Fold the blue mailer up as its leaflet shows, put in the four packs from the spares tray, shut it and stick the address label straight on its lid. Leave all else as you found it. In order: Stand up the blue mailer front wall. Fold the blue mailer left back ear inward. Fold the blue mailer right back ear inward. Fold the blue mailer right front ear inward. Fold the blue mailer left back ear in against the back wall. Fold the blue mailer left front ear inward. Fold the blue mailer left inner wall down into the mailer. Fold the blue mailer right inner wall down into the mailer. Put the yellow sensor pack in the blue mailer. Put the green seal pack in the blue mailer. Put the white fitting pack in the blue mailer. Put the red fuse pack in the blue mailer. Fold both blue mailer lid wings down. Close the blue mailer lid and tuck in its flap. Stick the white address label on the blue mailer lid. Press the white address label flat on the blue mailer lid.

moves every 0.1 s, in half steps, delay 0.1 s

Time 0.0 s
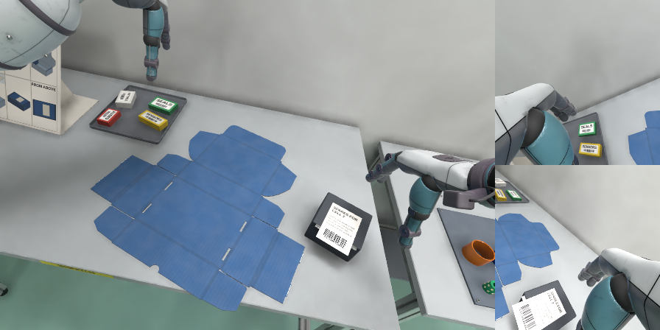C548 R581598319500600500495500600119t521487652i530630654m506630655e578458220 L458576393500600500506500400119t521513652i530370654m506370654e369573316

hold
B499501498
B498505492
B495511484
B493517475
B491523468
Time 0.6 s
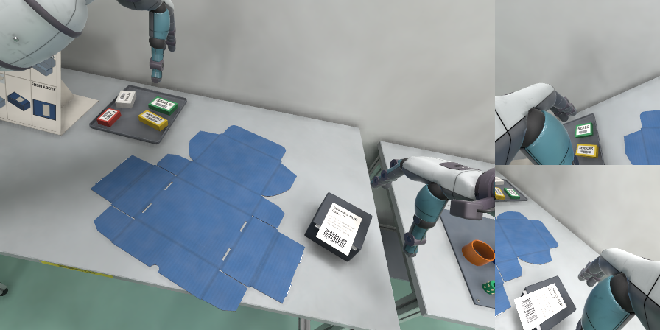C548 R583598314500600500498500600119t521487652i530630654m506630655e577458216 L462576392500600500502500400119t521513652i530370654m506370654e370573317

B489527461
B488531455
B487534450
B486537447
B485538444
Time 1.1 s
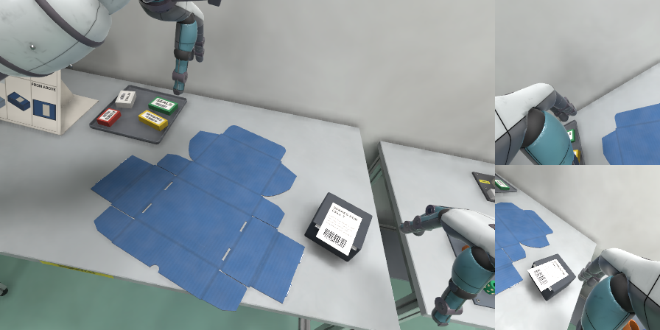C548 R586598287500600500513500599119t521487652i530630654m506630655e566458192 L478576382500600500487500401119t521513652i530370654m506370654e376573322

B485539443
B485539443
B486538446
B486536448
B487533452
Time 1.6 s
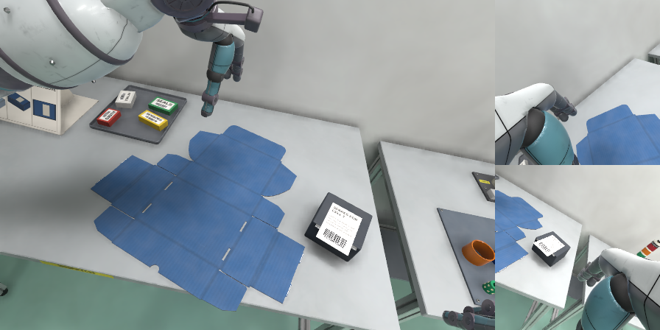C548 R583598251500600500533500595119t521487652i530630654m506630655e546458162 L497576366500600500467500405119t521513652i530370654m506370654e385573328

B489529457
B490525464
B492520471
B494514478
B496509486
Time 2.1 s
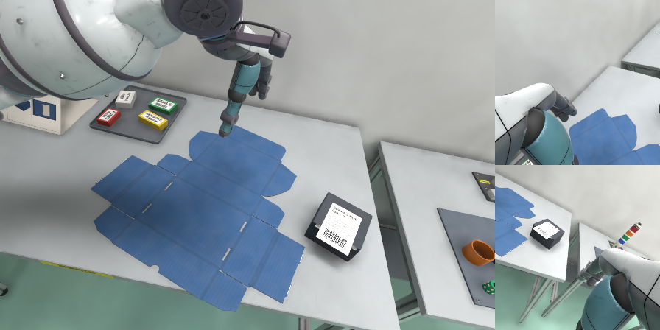C548 R578597228500600500545500589119t521487652i530630654m506630655e527458143 L508576353500600500455500411119t521513652i530370654m506370654e392573330

hold
hold
hold
hold
hold
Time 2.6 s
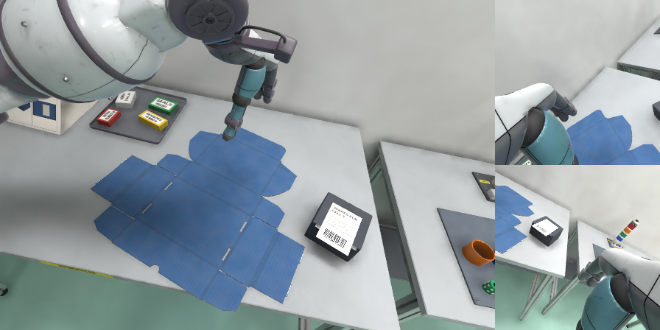C548 R577598225500600500547500588119t521487652i530630654m506630655e524458140 L510576352500600500453500411119t521513652i530370654m506370654e394573331

hold
R488500520502496499500t500502501i500498501m500498500 L488508498500504500500t500498501i500502501m500502500
R479500539504492499500t500505501i500497501 L478518498500506500500t500495501i500503501
R469502551504490499500t500501500i500499500m500499500 L472526500500508500500t500484504i500510503m500506501
R463504558504490499500t500502500i500497500m500496500 L472528500500510500500t500496501i500503501m500502500
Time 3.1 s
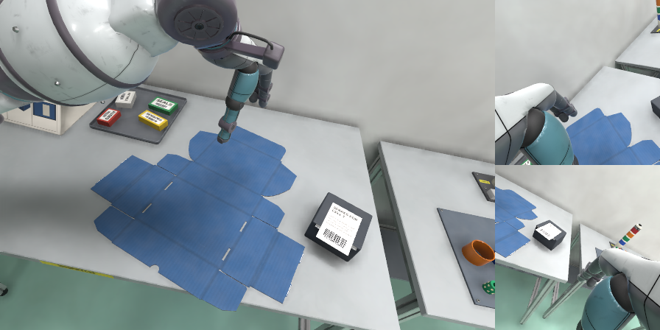C548 R574598230501600502543498590118t521490653i530627654m506629654e525459140 L507578351500600500451500413117t522510653i530373654m506372654e391574331

R457506560504490499500t500504500i500495500m500495500 L470530499500510500500t500498500i500502500m500504500
R456508563506488498500t500506501i500494500m500495500 L467530498500510500500i500501499m500504500
R453510561508486499500t500506500i500495500m500495500 L466534496498512501500t500499499i500505499m500504500
R452512562508486499500t500505500i500495500m500495500 L466538496498512501500t500496499i500503499m500505499
R448514564506486500500t500505500i500495500m500495500 L466542496498512501500t500497500i500503500m500504500
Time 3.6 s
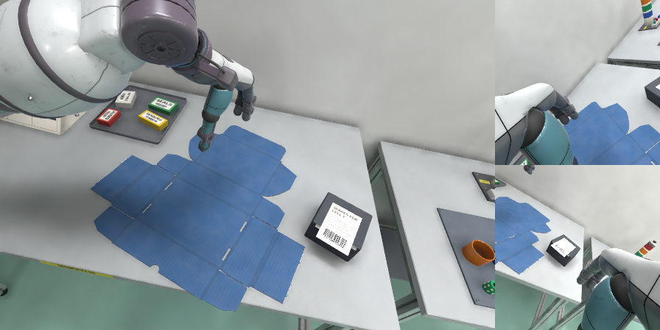C548 R563600246502600506533494594104t522496653i530619654m506622654e533465141 L499586351500600500443500418104t522504654i530381655m506378655e381581332

R444518565506486498500t500505500i500495500m500495500 L466544496500514500500t500496500i500505500m500505500
R441520564507484497500t500506500i500494500m500495500 L468546500500514500500t500495500m500505500e447524497
R440520560508484499500t500506500i500494500m500495500 L472544500499514498500t500494500i500505500m500506500
R436520555510486498500t500506500i500494500m500495500e559568507 L477544496497514499500t500493500i500504500m500508500
R432524551510486498500t500506500i500495500m500495500 L478548494498514501500i500505500
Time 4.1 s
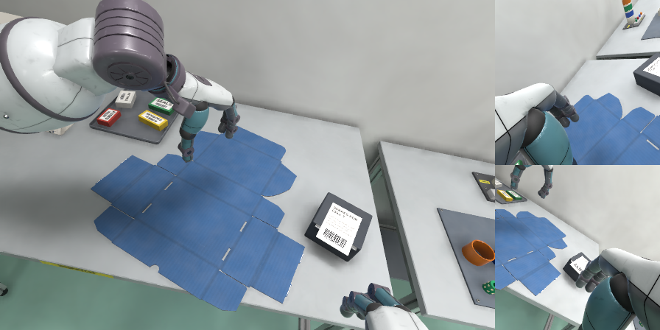C548 R548604262502599511521489597087t522505653i530610654m506614654e547478143 L491598350500600501433501426088t522496653i530387655m506387654e368588331

R430526547514488499500t500505500i500496500m500495500 L476552494500514500500i500504500m500505500
R432528544519492499500t500505500i500496500m500495500 L477552496500514500500t500496500i500505500m500505500
R434530539521494498500t500504500i500496500m500495500e575642488 L479552495498514501500i500504500m500505500
R439532535521496498500t500504500i500496500m500495500e556616510 L482548492500514500500t500496500i500505500m500505500
R440536532521496498500t500504500i500496500m500495500e543586532 L483548494499512498500t500497500i500504500m500505500
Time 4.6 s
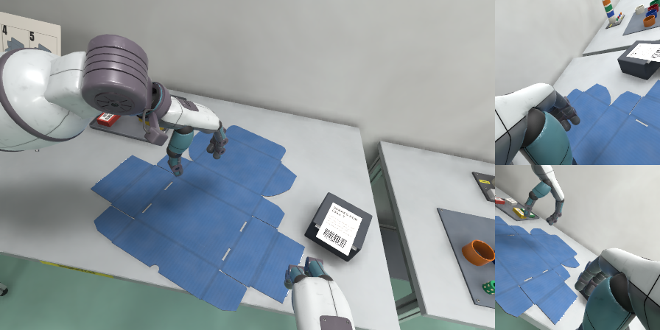C548 R530611274503597524512475596072t522512653i530603654m506606654e564504144 L485611348499600500424500435074t522490653i530395655m506396654e358596329

R437538531519496499500t500501500i500499500m500499500e534566549 L483550494499512498500t500496500i500505500m500505500
R437538531519494499500t500510500i500493500m500497500e527552562 L484546498500512500500t500496500i500505500m500505500
R434546528519494499500t500501500i500498500m500498500e522542582 L487552494498512501500t500496500i500505500m500505500
R432544525519494499500t500503500i500496500m500495500e519542587 L490548496498512501500t500496500i500505500m500505500
R434542524517494500500m500495500 L488546496499512498500t500496500i500505500
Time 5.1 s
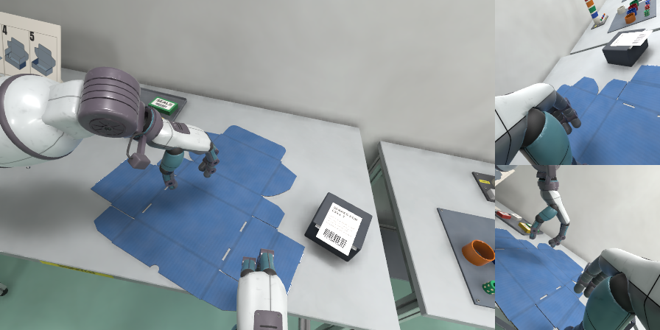C548 R512622283504591541508459591061t522518653i530598654m506601654e573521164 L481624347499600500417500445060t522484653i530403655m506404655e349602325

R439542520515496500500t500503500i500497500m500495500 L490546496499510498500t500496500i500505500m500504500
R441544515515496500500t500503500m500499500 L493544494500510500500t500496500i500504500
R444540511514496499500t500513499i500491499m500497499e506558571 L496540495500510500500t500496500i500504500m500503500
R448538510514496499500t500501500i500498500m500497500 L496536495500508500500t500496500e485510495
R460528507511496500500t500503500i500497500 L496528495500506500500t500499500
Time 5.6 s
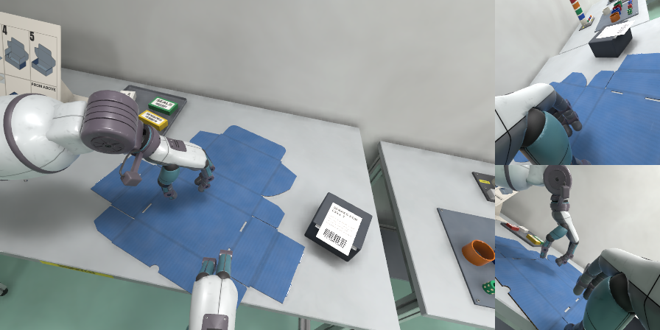C548 R499631287503586552505448586047t522526653i529591654m506596654e575533180 L479635345500600500412500452049t522478653i530409655m506409654e345606323

Rt500496501i500503501 L499510498t500493499i500505499m500503499
Lt500499500i501500500m500501500
R501500497t500498500 Lt500498500i500501500
Li500497500
Lm500499500
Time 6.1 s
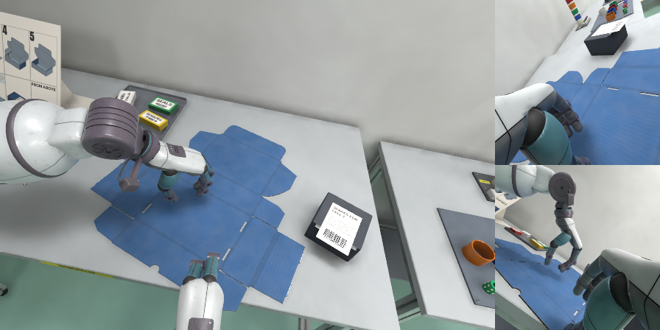C548 R495633288502584555504445584050t521523653i529593655m506594654e575538186 L479637345500600500411500454043t522475653i530411655m506410654e344606322

R499504503 L498504501
R497516503502496499500 L500512500
R496528506504494499500 L501524502498500501500
R496536506504492499500 L501530502
R497536508504492500500 L501528504
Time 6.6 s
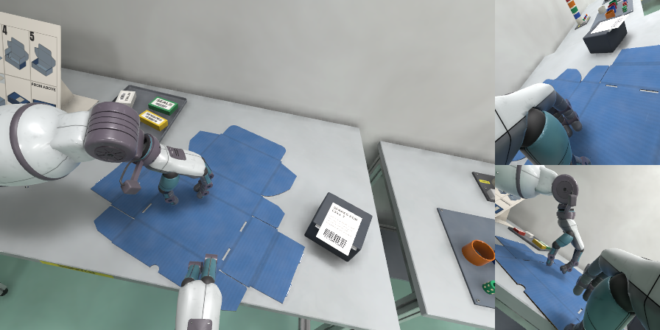C548 R494637289501583556501444583050t521523653i529593655m506594654e575541188 L479640345499600500411499454044t522474653i530409654m506410654e344608322

R497532508 L501520502499500498500
R497526510503498501500e496518523 L500512500
R497522510504500499500 L500508500e497502499
R498522512 L500508500
R501512513 L501510502
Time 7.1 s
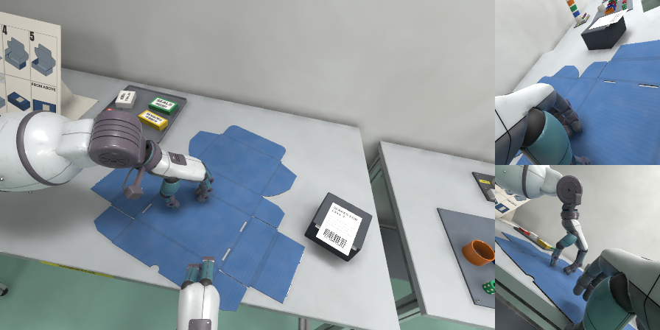C548 R493645291500581558499442581050t521523653i529593655m506594654e574547192 L479644345500600499411500454044t522474653i530409654m506410654e344610321

R502508510 L500514500
R502502510
R501502508
R502496506
R501488504 Lm499500500
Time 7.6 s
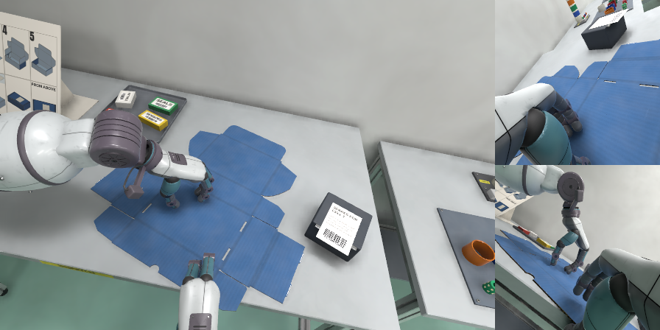C548 R493646294500581558499442581050t521523653i529593655m506594654e574548195 L479644346500600499411500454044t522474653i530410654m506410654e344609321

R499484503 Lt499500500i500500501
R499484503
R500486506 Li500500501
R501486508t500502500
R501486508
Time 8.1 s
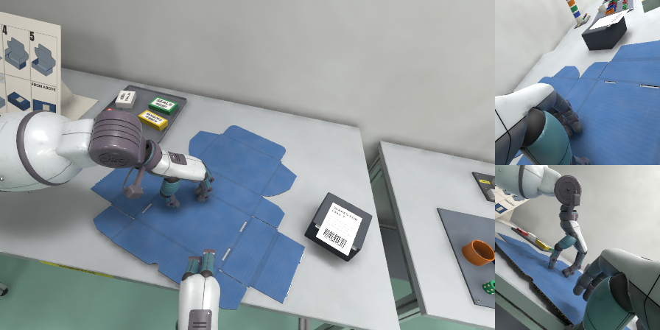C548 R493642294500581558499442581053t521520653i529593655m506594654e574546194 L479644346501600499411500454044t521475653i530410655m505410654e344610321

R501486508t500504500 Lt500499500m501500500
R500486511t500506500
R501486513500502500500 Li501499500
R500486515t500508499
R500488517500502500500t501510499
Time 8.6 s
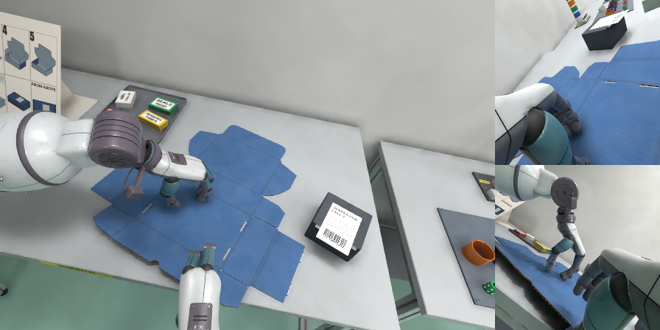C548 R493639296500581558499442581055t520518654i529593655m506594654e574544194 L479644346501600499411500453044t521474653i530410655m506410654e343610321

R501492513t501511499
hold
Rt502511499
hold
Rt502510499
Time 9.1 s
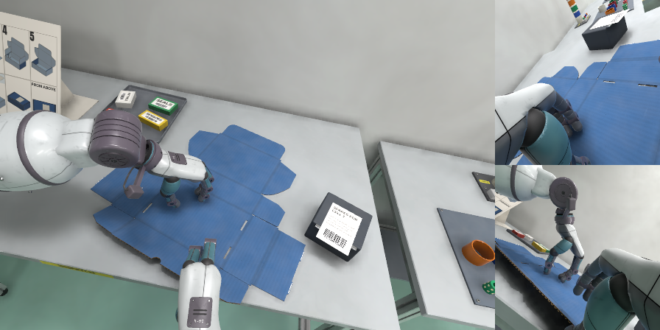C548 R493638297500581558500442581052t520521653i529593655m506594654e573542195 L479644346501600499412500453044t521474653i530409655m506410654e344610321

Rt502510499 Li500501499
R500498506
R501492513498504501500
R500486522494506500500 Lt500501501
R500482526492506501500t502508499 Lt501502501
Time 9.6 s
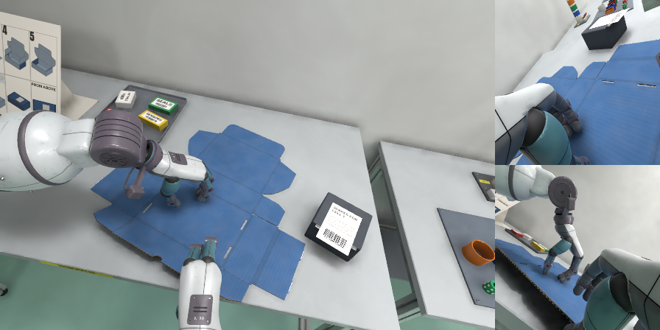C548 R493637298501582558501442582049t521524653i529593655m506594654e573542196 L480644346500600499411500454043t520473653i530410654m506410654e344609321

R498480527492506501500 Li500500501
R498480529489508500500t502507499
R497484529487508501500 Lt502503501
R495484532487510499500
R497486529485510500500e482470537 Lt502504500i500499500
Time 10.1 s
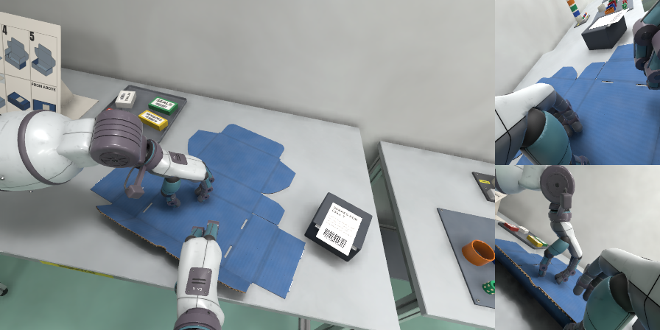C548 R493633304503587550507450586049t522524653i529593655m506594654e570534203 L480644346500600499411500454042t520473653i530411655m506410654e344609321

R497488531484510502500t501506500e486482525 Li500499500e497504497
R499492530484510502500e490494519 Lt502505500
R500498528482510503500t501505500e494504517 Le498516501
R502486533484510502500e495498515 Lt503504501
R505490535484510502500e494500517
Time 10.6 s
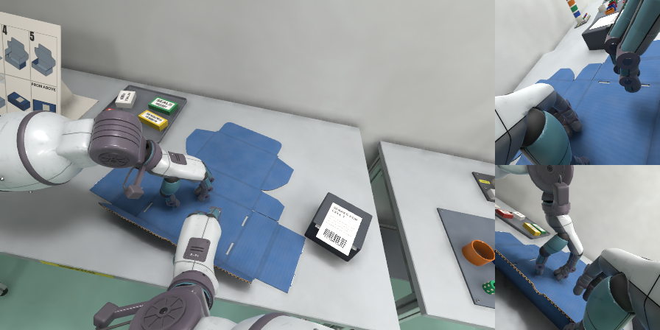C548 R493631311506593536515463592050t521523654i529593655m506594654e567531210 L479644346501600499411500454044t521474653i530409655m506410654e344610321

R505500530482510503500e495508519
R506500532480510504500t502506499e493506520 Le499506498
R508496536483510505500
R510508530483508505500e488492524
R514500531484506504500t501505499e490492519 Li500501500
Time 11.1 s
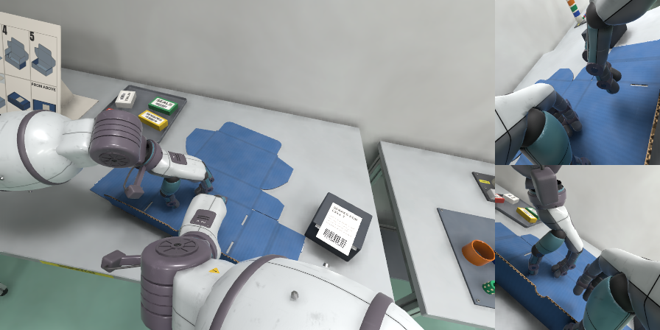C548 R494631318505598519525481595050t522523653i529593655m506594654e564530216 L479644346500600499411500454046t522475653i530409655m506410654e344609321

R516506530483506505500e493500516 Le499506496
R517506526484506504500 Lt501501500
R506506509491506504500e498504505 Li500501500
R496498491t500504499
R491502478500504500500
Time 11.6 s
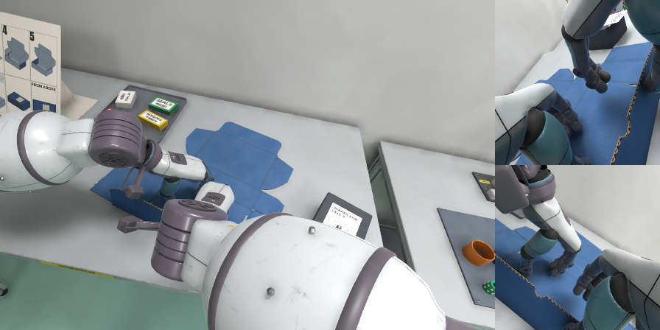C548 R496632321503600508529492595049t522524653i529593655m506594654e563529219 L479644346501600499411500454046t522476653i530409655m506410654e344610321

R491500478500506500500t500503500 Lt500498500i500502500
R489508478500506500500 Lt500494499i500504499m500501500
R489510478500504500500t499502500 Lt500490499i500507499m500503500
R491514478499504498500t499501500 Li500506499
R493514481499506498500
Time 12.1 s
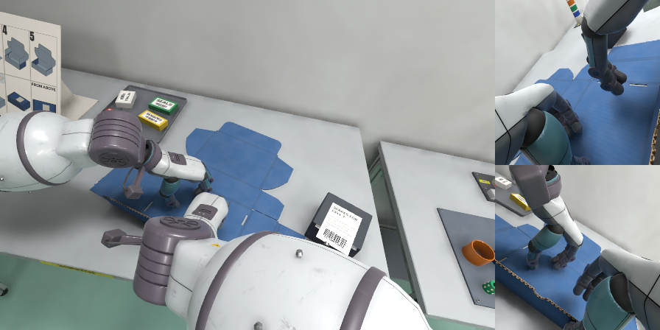C548 R493633315503600509533491594047t522526653i529593655m506594654e563531218 L479644345500600499411500454041t521474653i529414654m506412654e344610321

R496510489498504501500t500499500 L503512501t500495499i500499500m499500500
R499504496 Lt500497500m500499500
Rt500498501 Lt500498500i500497501m500498500
R501502502 Lt500499500
Rt500498500 Lt501500500i500497501
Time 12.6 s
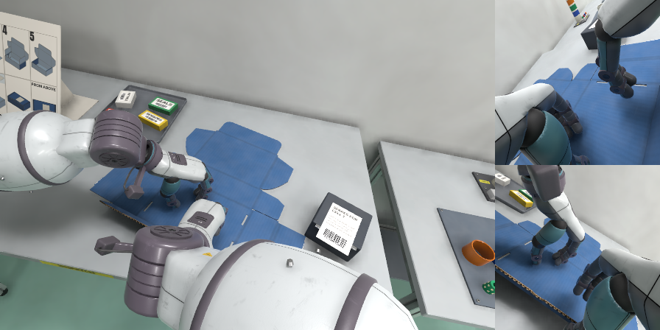C548 R492634312503600508535491593049t521524653i529593655m506594654e563532218 L479644345500600499411499454039t521472653i529415654m506412654e344610321

hold
R503504503
Li500496500m500499500
hold
R501502502
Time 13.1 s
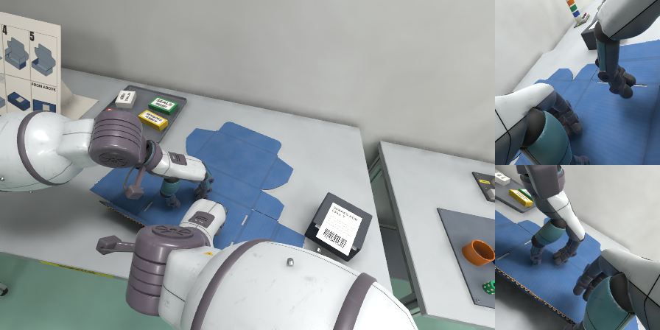C548 R493634312503600508535492593051t521522653i529593655m506594654e563532218 L479644345500600499411500454040t521473653i529413654m506411654e344610321

Lt500501500
Li500498501
L501506502502500499500
L502498506502502499500
L503494514502508499500
L503494525502516499500
L504498531502524499500
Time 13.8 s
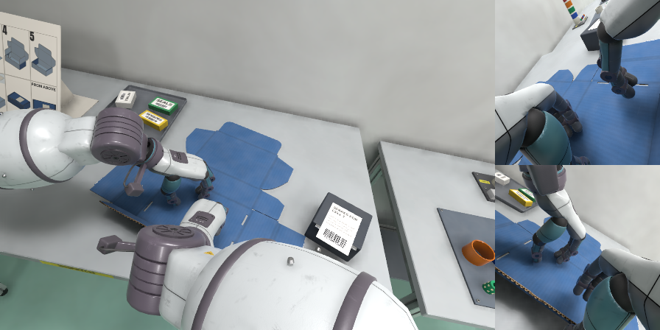C548 R493635313503600508535492593051t521522653i529593655m506594654e563532218 L480644347500600500410500457043t521474653i530410655m506410654e344610321

Rt500501500 L501500534500526500500e505478507
Re502504499 L501504525500520500500
L501508513500510500500
L501516502
L499514503
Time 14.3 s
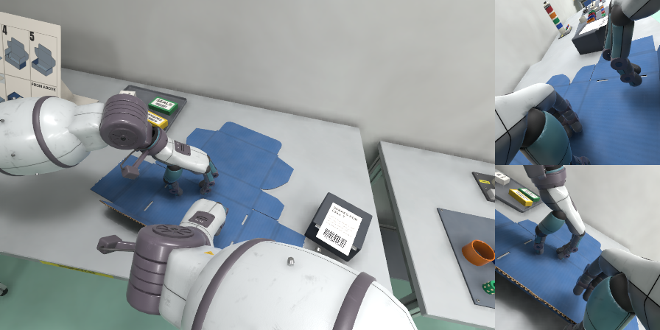C548 R493635313503600508535492593051t521523653i529593655m506594654e563532218 L480644353500600500404501472043t521474653i529411655m506410654e345606322

L499520503
L499526503i501498500
R503500507502498499500 L499530503t500500501
R507496519504496499500 Lt500500501
R508494527504496499500
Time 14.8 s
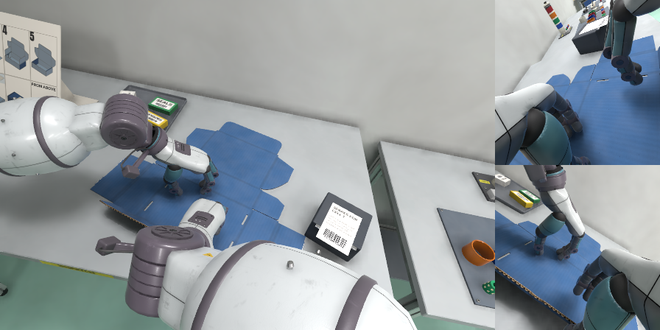C548 R493634314504599509534490594051t521522653i529593655m506594654e564532218 L480644353500600500404500472043t522474653i530411654m506410654e346606323

R510494530504494499500 L498530501i500498501
R510494530504494499500 Li500497501
R514496529506498500500
R513496527508500499500t501503500
R515496526507500497500t501504500 Lt499501501
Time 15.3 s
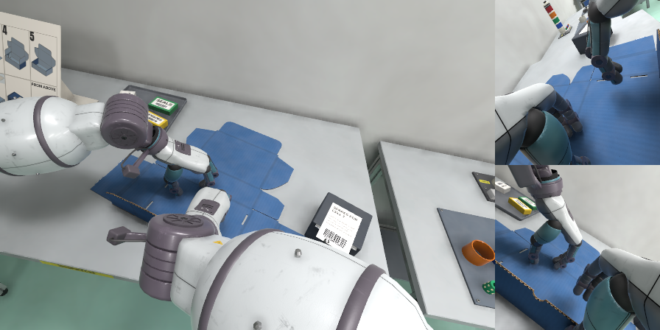C548 R495632319505599513531486594053t521520653i529593655m506594654e563532218 L480644353500600500404500472043t522474653i530411654m506410654e346606323

R515498526507500497500t501505500 Li500496501
R512502525507500497500t501507500
R511506523510500498500 Lt499502500
R512506525510500498500t500509499
R512508525509500496500t500510499
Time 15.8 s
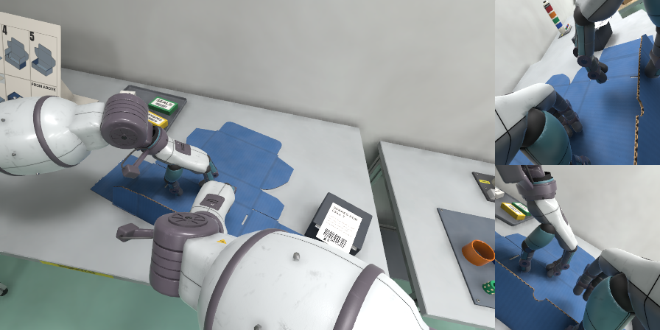C548 R498632325507598521530478593054t522519654i529593655m506594654e564534219 L480644353500600500404500472042t522474653i530411655m506410654e346606323

R511510522509500496500 Lt499502500i500495500
R510512520507500497500t500510499
R510512520508500499500t500511499
R507510517
R504508511504500499500t500511498 Lt499503501
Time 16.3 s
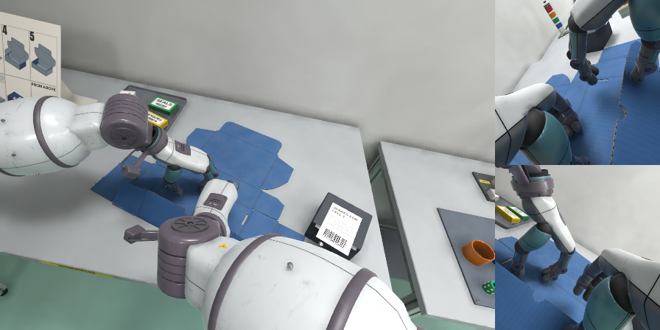C548 R499633329509596527529472591053t521520654i529593655m506594654e564538220 L480644353500600500404500472043t521474653i530410654m506410654e346606323

Rt500511498
Rt501512498 Li500495501
R503504503498502501500
R500498496493502503500 Lt499504501
R496494489489502504500 Li500495502
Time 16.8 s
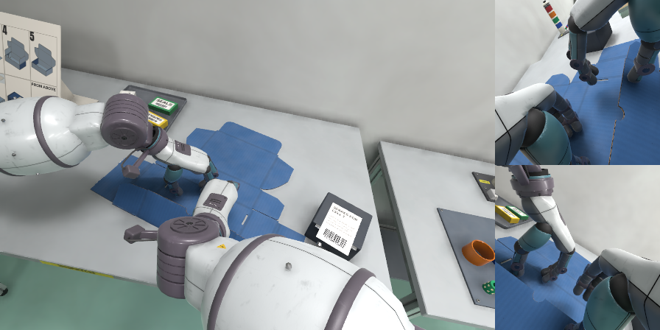C548 R499633328509596526530473591049t522524653i529593655m506594654e564538220 L480644353500600500404500472043t521473653i530410654m506410654e346606323

R492492484487502505500
R488498481487504505500
R485506478485506506500t500503500
R482514477483508507500t500501500
R481516473481508507500t500498501
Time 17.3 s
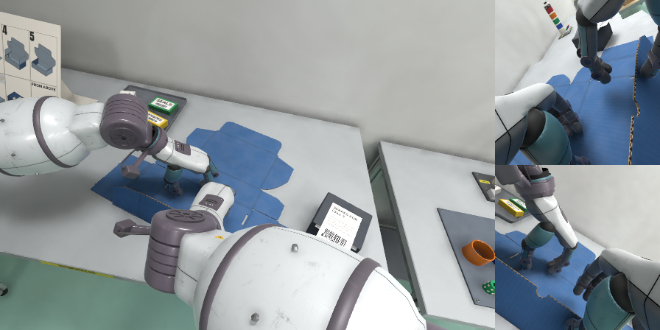C548 R496632322505599515534485593043t522531652i529593655m506594654e563533220 L480644353500600500404500472043t521474653i530411655m506410654e345606322

R480516471481508507500t500497501e497504508 Li500493501
R483516472481508507500t500495501e503524501 Li500493500
R487516479485506506500t500495501e506528500 Lt499504500e494508496
R494510491t500495500
Rt500497500
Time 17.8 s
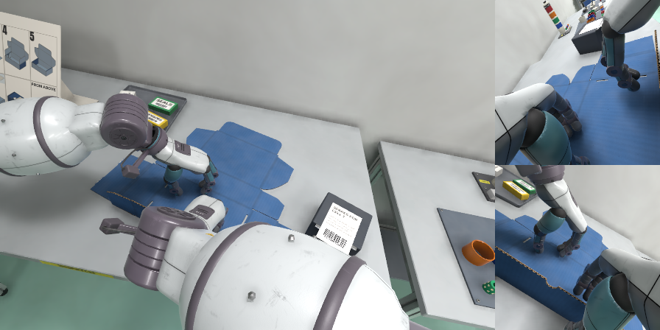C548 R491635314500600501541499591048t521525653i529593655m506593654e563536221 L480644353500600500404500472044t521474653i529409654m506410654e346607323

R500508500
Lt499503501
Li501497501
hold
R502504506 Li501498501
Li501498501
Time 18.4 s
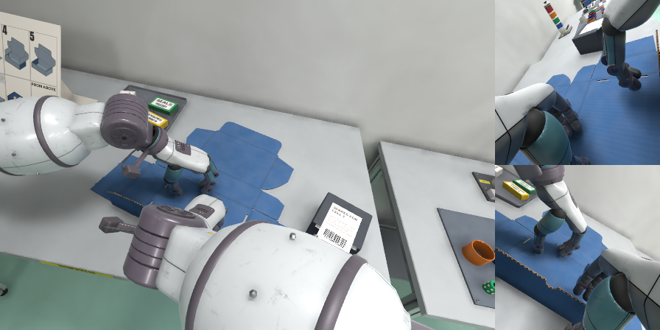C548 R491635314500600501541499591050t521523653i529593655m506594654e563536221 L481644353500600500404500472045t522475653i530408655m506410654e346606323

Li501499501
hold
Li500499500
Rt500502500i500497500m500498500 L496526500t498503501
R503502503m500499500 L494506502501504502500i500499500
Rt500507499i500495499m500498499 L490480506501508502500i501500500
Rt500503500i500497500m500498500 L485456512500510500500i500502500
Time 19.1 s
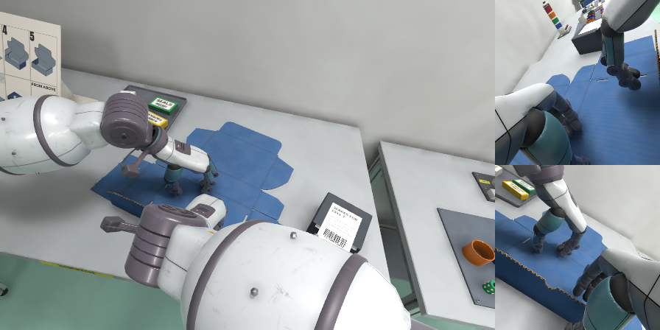C548 R492636315500600500541500591047t521525653i529591655m506592654e563536221 L480644354499600500404500474047t521476654i530407655m506410654e345606323

Rt500504500i500495500m500496500 L482438516499512498500t500500499i500501499m500498500
Rt500503500i500496500m500496500 L475444518499516498500t501501499i499498500m500495501
R499502498t500504500i500494500m500495500 L467454526499518498500t501498499i499500500m500499501
Rt500504500i500495500m500496500 L453460534500522496500t501502500i500497500m500497500
Rt500503500i500495500m500495500 L438464540500524494500t500501500i500499500m500499500
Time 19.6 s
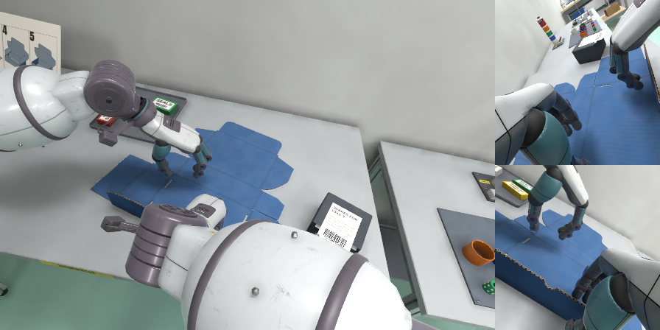C548 R492636315500600500541500591034t522531653i529583655m506586654e563536221 L473631359501600500401501487049t521477653i529407655m506407655e342600325

Rt500503500i500495500m500496500 L423466545498524494500t500505500i500495500m500495500e450476498
Rt500505500i500495500m500495500 L417470550498524494500t500501500i500499500m500499500
Rt500504500i500495500m500496500 L414476555498526494500t500504500i500497500m500496500
Rt500505500i500495500m500495500 L417482557498526494500t500501500i500499500m500499500
Ri500495500m500496500 L420492558499524496500t500504500i500496500m500496500
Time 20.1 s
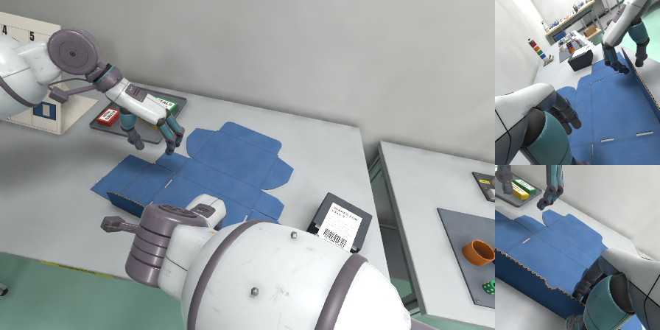C548 R492636315500600500541500591020t522537653i529575655m506579654e563536221 L453623371507600499401507510057t521481653i530403655m506403655e330595324

R500500500497502499500t499504500i500495500m500496500 L422500559499522496500t500501500i500499500m500499500
Rt499504500i500494500m500496500 L426508557499520496500t501504500i500496500m500496500e489490500
R500500500500500500500t500504500i500494500m500496500 L430510556497520497500t501501500i500499500m500499500
Rt500504500i500494499m500496500 L433512554497520497500t500504500i500496500m500496500
Rt500504500m500496500 L437512553497518497500t500501500i500499500m500499500
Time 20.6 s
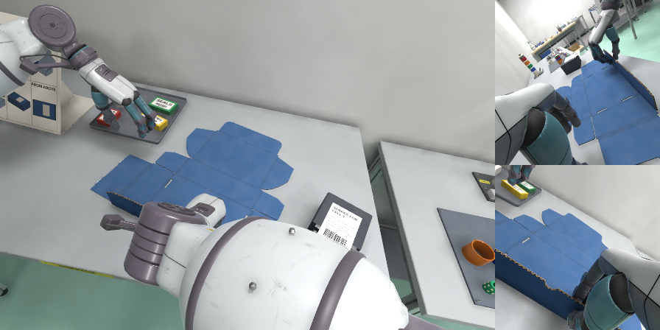C548 R492635315500600500541500591007t521543653i529567655m506573654e562535221 L434623385512599496405512529064t522484653i530400655m506399655e326593323

Rt500504500m500496500 L440514554499518498500t500504500i500496500m500496500
Rt500499500i501500500m500495500 L441518551499518498500t500502500i500499500m500499500
Rt500499500m500495500 L446522549499516498500t500505500i500496500m500496500e524486512
R500502500t500503499i500499500m499500500 L450524548499514498500t500502500i500499500m500499500
Rt501510497i499495498m500500499 L456526546500512500500t500504500i500496500m500496500
